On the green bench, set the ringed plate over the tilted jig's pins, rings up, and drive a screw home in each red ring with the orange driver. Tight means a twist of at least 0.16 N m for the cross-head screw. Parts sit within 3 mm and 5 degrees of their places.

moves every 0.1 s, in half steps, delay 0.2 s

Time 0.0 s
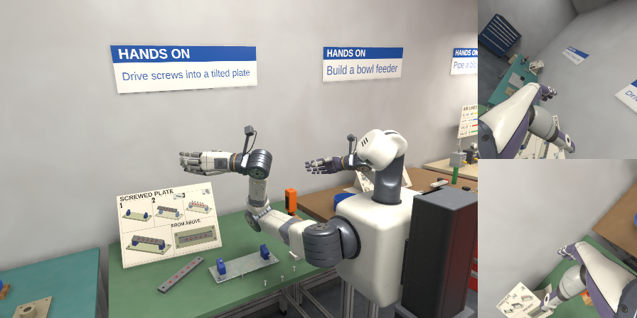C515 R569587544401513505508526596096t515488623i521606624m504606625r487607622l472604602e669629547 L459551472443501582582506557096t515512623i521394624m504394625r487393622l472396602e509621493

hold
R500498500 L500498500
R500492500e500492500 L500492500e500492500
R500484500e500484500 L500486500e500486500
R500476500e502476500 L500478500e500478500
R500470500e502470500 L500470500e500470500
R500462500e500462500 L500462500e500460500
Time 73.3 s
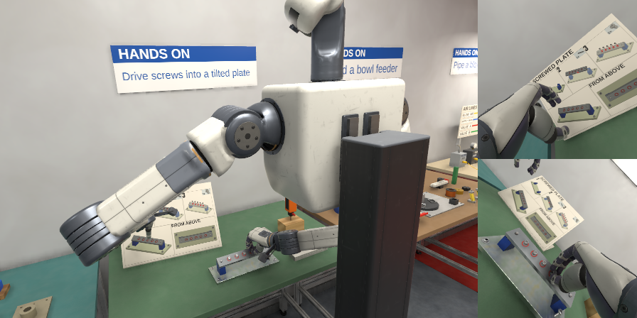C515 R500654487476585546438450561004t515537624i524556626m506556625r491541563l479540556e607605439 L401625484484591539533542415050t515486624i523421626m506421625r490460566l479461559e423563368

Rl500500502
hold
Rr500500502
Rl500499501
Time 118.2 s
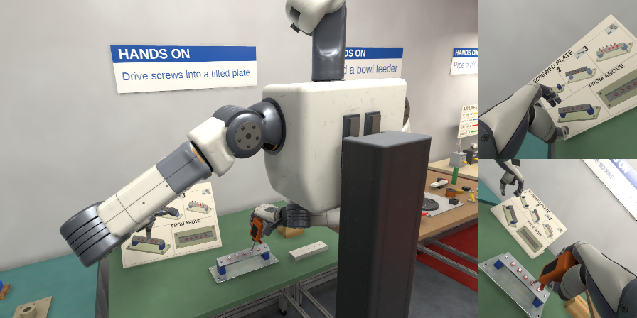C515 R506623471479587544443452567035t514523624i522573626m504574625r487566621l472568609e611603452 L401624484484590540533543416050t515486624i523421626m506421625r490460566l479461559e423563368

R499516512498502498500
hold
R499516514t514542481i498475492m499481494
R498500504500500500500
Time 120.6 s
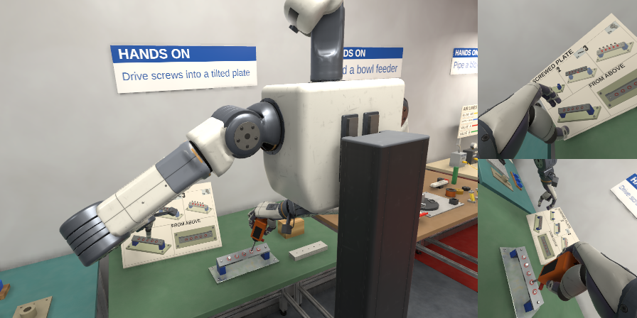C515 R507623472478588543414462534036t517522624i520573626m503573626r487565622l472568609e618598469 L401625484484591539533542415050t515486624i523421626m506421625r490460566l479461559e423563368

R502498500503482492500t508544480
R500496500501486494500
R502494498502492496500t504543480i501473491m501487495
R502492496502494496500
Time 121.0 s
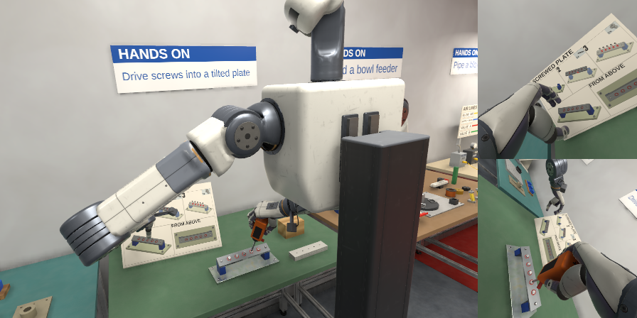C515 R507623472478588542408467522035t522523624i519573626m502572625r487565622l472568609e619596474 L401625484484591539533542415050t515486624i523421626m506421625r490460566l479461559e423563368

R501490494t501543481
R501490494500496498500
Rt499542481
R502496498500500500500
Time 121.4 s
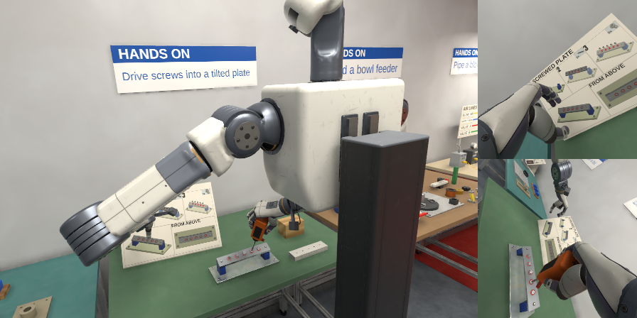C515 R507622472479588542407469517034t523523624i520574626m503572625r487565622l472568609e619594476 L401625484484591539533542415050t515486624i523421626m506421625r490460566l479461559e423563368

Rt497542481
hold
R498498500500504502500
R498498498498508504500t498542481m502486495e495504492
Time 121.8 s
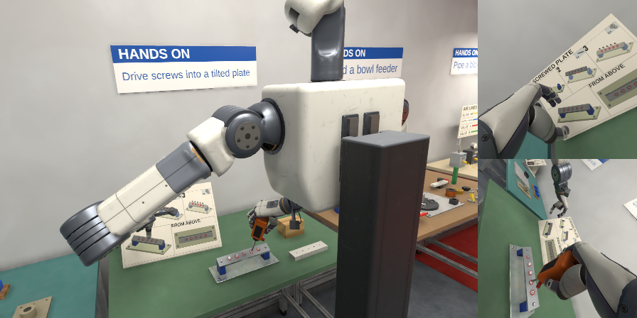C515 R508622471478588542406469517034t521523624i520574626m503572625r487565622l472568609e619594477 L401625484484591539533542415050t515486624i523421626m506421625r490460566l479461559e423563368

R495496494497516508500
R491494491495526512500t497542481
R487492487493532515500
R483492485493534515500
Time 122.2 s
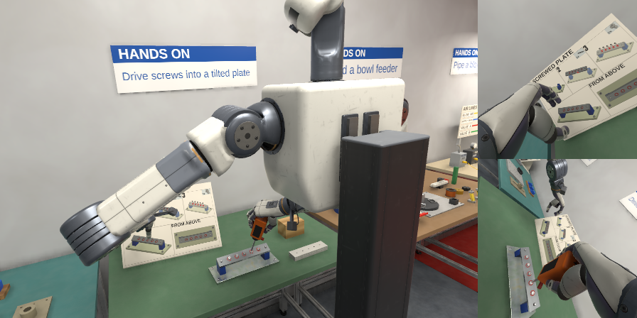C515 R507621471478588542409466524035t518524624i520574626m504573626r487566622l472568609e618595475 L401625484484591539533542415050t515486624i523421626m506421625r490460566l479461559e423563368

R479494486493534515500
R479496488493534515500
R479496490493534515500t504541482m500482494e463518447
R483496489493532517500e466514451
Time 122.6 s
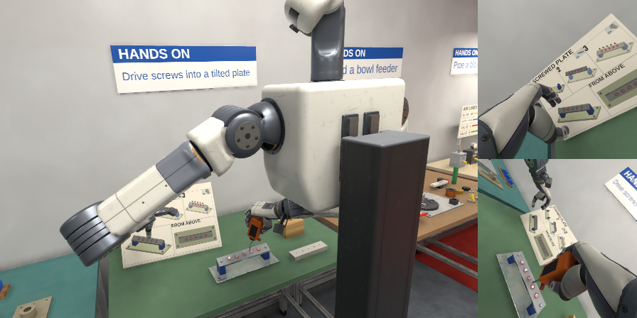C515 R503620468479588543421459546035t513524624i521573626m504575626r487566622l472568609e613601462 L401625484484591539533542415050t515486624i523421626m506421625r490460566l479461559e423563368

R487496491495528514500
R491500493495524510500
R496498496497516506500
R498498498
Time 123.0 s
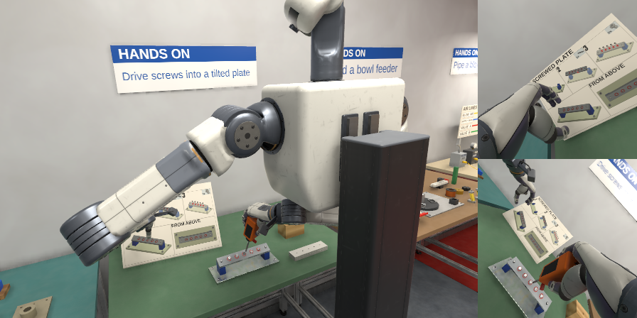C515 R500620467480588544437454563035t513524624i520573626m503575626r487566622l472568609e606604452 L401625484484591539533542415050t515486624i523421626m506421625r490460566l479461559e423563368

hold
hold
hold
hold
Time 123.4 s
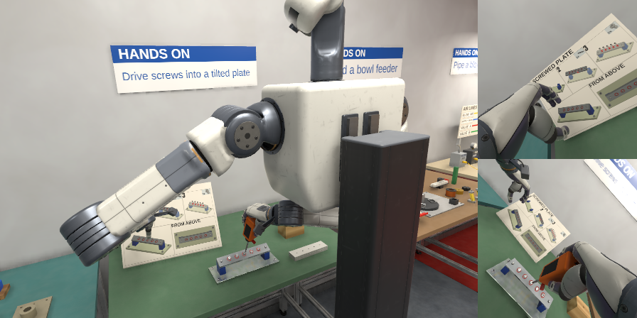C515 R500620466480588543441454567035t513523624i520573626m503575626r487566622l472568609e604605449 L401625484484591539533542415050t515486624i523421626m506421625r490460566l479461559e423563368

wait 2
R500500500502500502500
R502502502502498504500
R502504502
R500504502
R498504502
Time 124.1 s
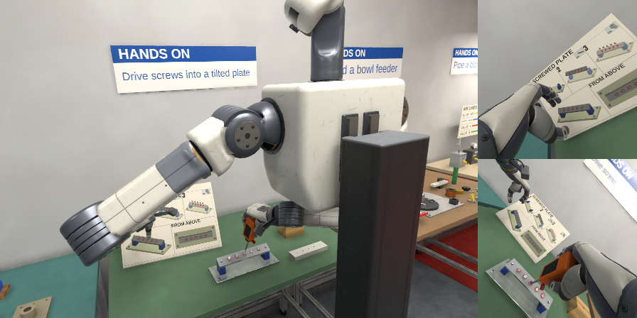C515 R500620467479587544441453566035t513523624i520573626m503575626r487566622l472568609e605605449 L401625484484591539533542415050t515486624i523421626m506421625r490460566l479461559e423563368

R496504502
R498502502
hold
hold
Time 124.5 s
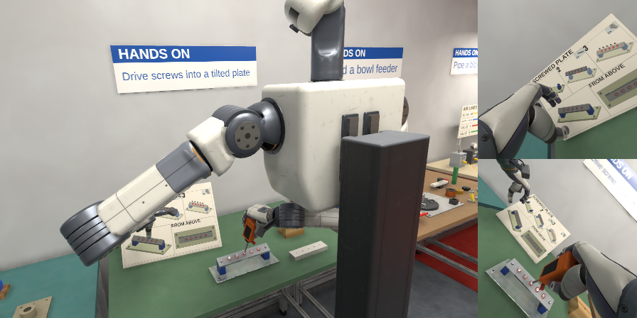C515 R500622467478587544441452565035t513523624i520573626m503575626r487566622l472568609e605605450 L401625484484591539533542415050t515486624i523421626m506421625r490460566l479461559e423563368

R500502502
R498506504
R497510506
R497514506
R499514508500502500500
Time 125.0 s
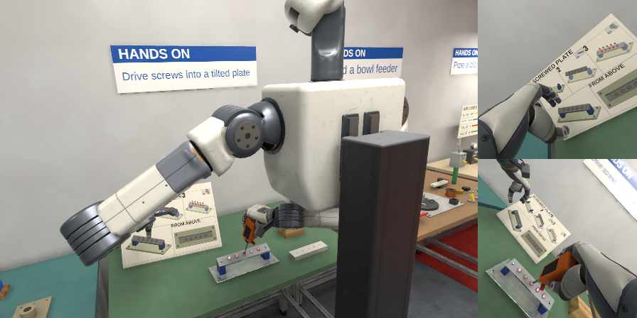C515 R499622467478587544441452565035t513524624i520573626m503575626r487566622l472568609e605605450 L401625484484591539533542415050t515486624i523421626m506421625r490460566l479461559e423563368

R499514510
R497516510
R497516510t506542482i500474492m501482494
hold
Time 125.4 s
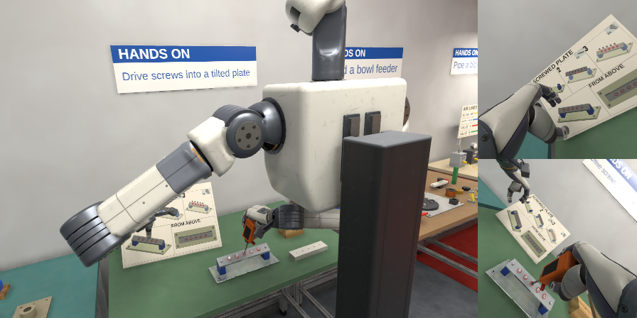C515 R499622467478587544442452566035t512523624i520573625m503575626r487566622l472568609e605605450 L401624484484590540533543416050t515486624i523421626m506421625r490460566l479461559e423563368

R499516510
R499518512
hold
hold
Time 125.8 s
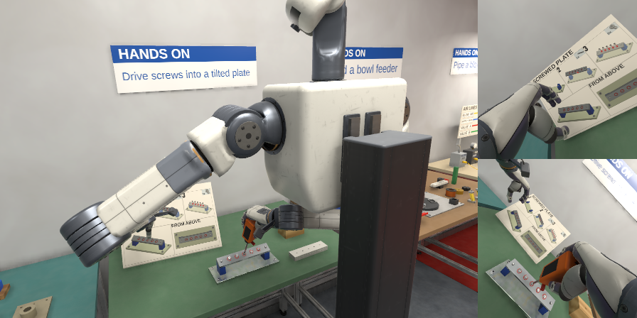C515 R499623467478587544442452566035t512523624i521573625m504575626r487566622l472568609e605605450 L401624484484590540533543416050t515486624i523421626m506421625r490460566l479461559e423563368

R497516510498502500500t507542482
R497516512
hold
R499518512
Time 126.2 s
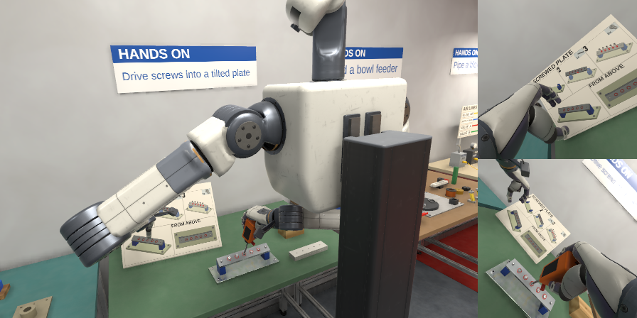C515 R499623467477587544443451566035t512523624i521573625m504575626r487566622l472568609e605605450 L402624484484590540533543416050t515486624i523421626m506421625r490460566l479461559e423563368

hold
hold
Rt507542481m501483495
hold
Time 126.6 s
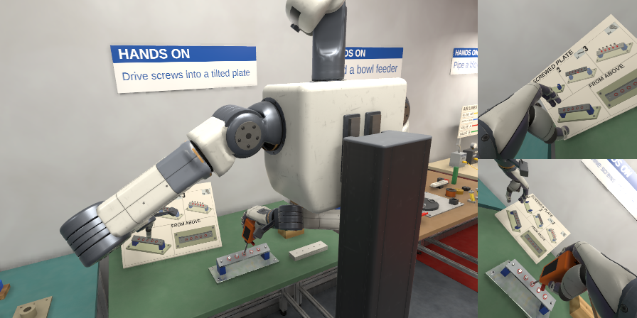C515 R499623468477587544443451566035t513523624i521573625m504575625r487566622l472568609e605605449 L402624484484590540533543416050t515486624i523421626m506421625r490460566l479461559e423563368

hold
R497518510
hold
R499518510500502500500
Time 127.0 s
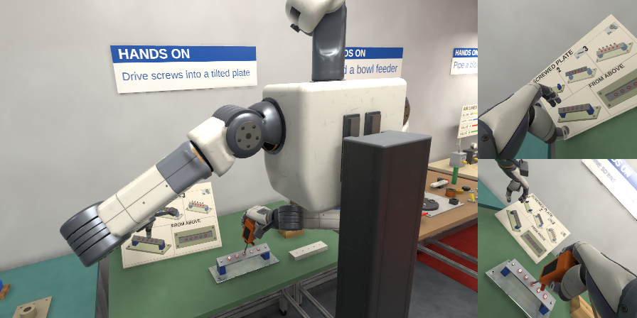C515 R499623468477587544443451566035t513523624i522573625m505575626r487566622l472568609e605605450 L401624484484590540533543416050t515486624i523421626m506421625r490460566l479461559e423563368

hold
hold
R499518512
hold
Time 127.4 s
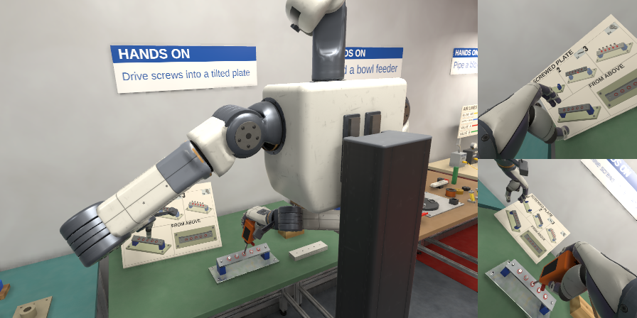C515 R499623468477587544444451567035t513523623i522573625m505575626r487566622l472568609e605605449 L401624484484590540533543416050t515486624i523421626m506421625r490460566l479461559e423563368

hold
hold
R497518512500502498500
hold
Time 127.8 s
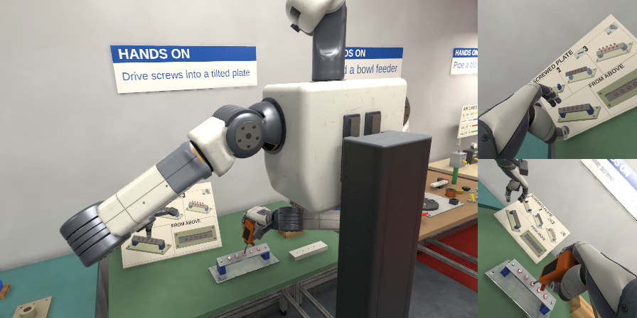C515 R499624468477587544444451567035t513523623i522573625m505575626r487566622l472568609e605605449 L402624484484590540533543416050t515486624i523421626m506421625r490460566l479461559e423563368

R498500504500500500500t520541483m498478494
Rt526542483i497480494r501493498
Rt528542482r501494498
Rt528543481r501496498
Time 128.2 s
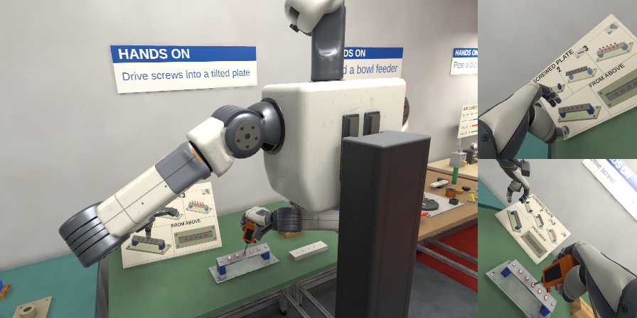C515 R498624468477586545443451565033t498525621i523568625m508577626r487567622l472568609e605605450 L401625484484591540533543416050t515486624i523421626m506421625r490460566l479461559e423563368

Rt529544480m496479493r500498499
hold
R502502502500496498500t529544480r500495498
R504502502503484492500
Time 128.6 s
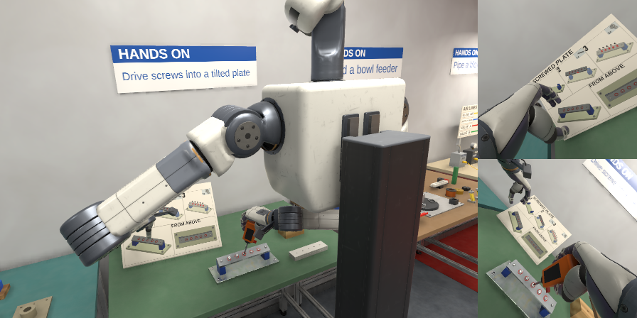C515 R498623468476586544441451564034t500524622i523568625m507577626r487566622l472568609e605605450 L401624484484591539533542416050t515486624i523421626m506421625r490460566l479461559e423563368

R506500501505474486500
R506500501507470483500i498478492r501498499
R506500501507468483500t525545479r501500500
R504500500507468485500e515484555
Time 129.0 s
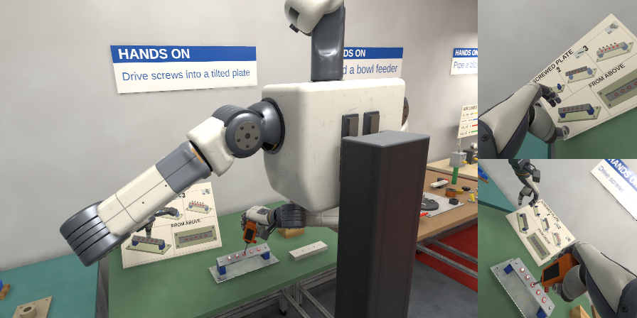C515 R499623468476587544431453555035t504523623i522570626m505577626r487563621l472568609e608604455 L401625484484591539533542415050t515486624i523421626m506421625r490460566l479461559e423563368

R502498500505476490500t520545479i498475491m499481494r500501501
Rm499483495r500499500
R500500500
Rr501500500
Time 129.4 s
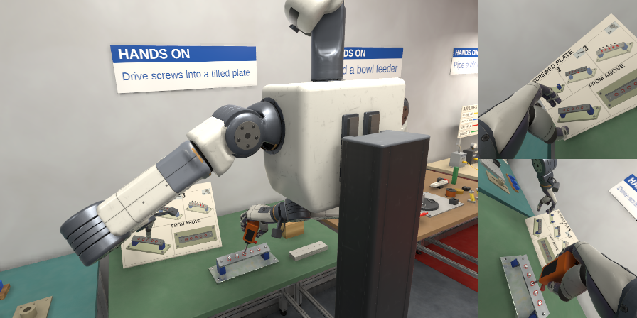C515 R500623468476587543416460536036t515522624i522572626m504574626r488563621l472568609e611601465 L401625484484591539533542415050t515486624i523421626m506421625r490460566l479461559e423563368

hold
R500498500500500500500
R500498502502492498500
R500498502503486494500t513545479m500484495r499500500
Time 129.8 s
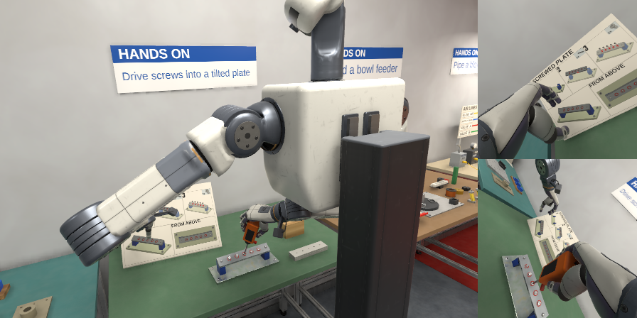C515 R500623468476587543415460534036t515522624i521572626m503574626r488563621l472568609e611600466 L401625484484591539533542416050t515486624i523421626m506421625r490460566l479461559e423563368

R502498500503482492500
R500498500503482492500
R502496498501486494500t508544479m501486495r500501500
R502494498502490496500
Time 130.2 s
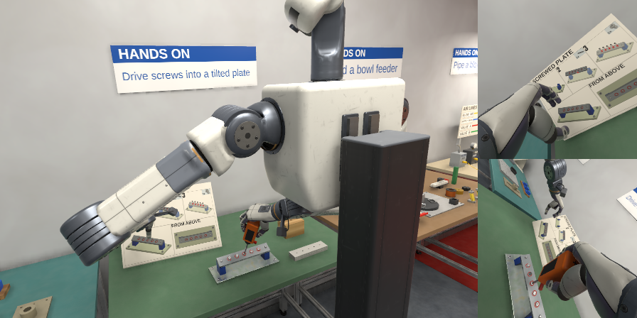C515 R500623468476587543411463526035t518522624i521573626m502573626r488563621l472568609e611599470 L401625484484591539533542415050t515486624i523421626m506421625r490460566l479461559e423563368

R502492496t504544480
R501490494500496500500t503543480i500473491r500499500
R501490494500498500500
Rt501543481
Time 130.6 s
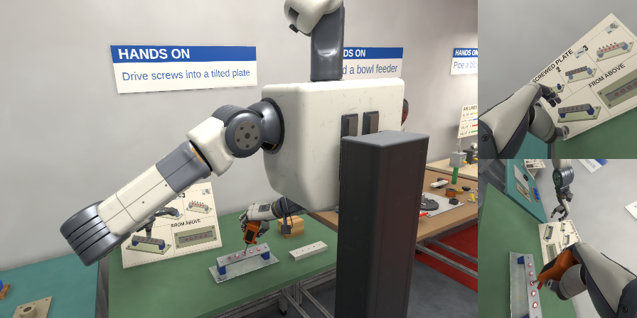C515 R500623468476588542407467516035t522523624i520573626m502572625r488563621l472568609e612597474 L401625485484591539533542415050t515486624i523421626m506421625r490460566l479461559e423563368

hold
Rt500543481r500502500
hold
R500500500t499543481m502487496r500501500
